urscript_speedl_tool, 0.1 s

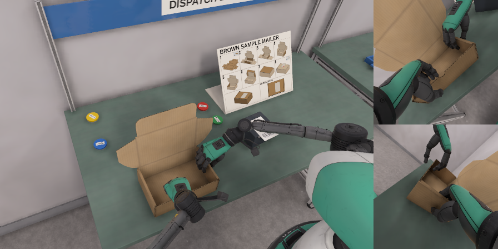R 138 917 603, -21 97 -11, -86 -24 -46, 4, tips 16 41 122, 20 59 125, 4 60 125, -13 61 121, -28 63 110. L 41 881 458, -2 100 9, 26 9 -96, 35, tips 15 -22 124, 21 -72 125, 4 -72 125, -13 -71 121, -28 -72 109. Base. Camera 1834, 5 74 67, 100 -7 0

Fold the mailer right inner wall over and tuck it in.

speedl(in_tool([0.000, 0.000, 0.000, 0.00, 0.00, 0.00]), a=5) # right
rq_move(255) # right
set_thumb([0.000, 0.000, 0.000]) # right
set_index([0.000, 0.000, 0.000]) # right
set_middle([0.000, 0.000, 0.000]) # right
set_ring([0.000, 0.000, 0.000]) # right
set_little([0.000, 0.000, 0.000]) # right
speedl(in_tool([0.024, -0.009, -0.104, 0.09, -0.01, -0.01]), a=5) # left
rq_move(151) # left
set_thumb([0.000, 0.000, 0.000]) # left
set_index([0.000, 0.000, 0.000]) # left
set_middle([0.000, 0.000, 0.000]) # left
set_ring([0.000, 0.000, 0.000]) # left
set_little([0.000, 0.000, 0.000]) # left
set_base([0.000, 0.000, 0.00])
